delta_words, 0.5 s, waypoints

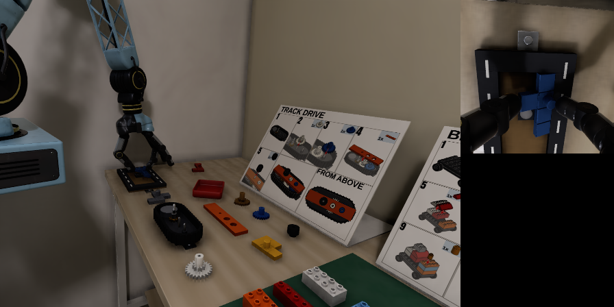R -292 275 907, 9 99 6, 85 -11 51, 37, tips 0 -29 175, 30 95 176, 0 31 179, -30 97 176. Camera 316, 1 24 97, 100 -6 0

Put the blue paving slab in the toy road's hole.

R left 2 down 1 tipaway 2 tipright 3 close 16t500501500i500504498m500491497r500502498
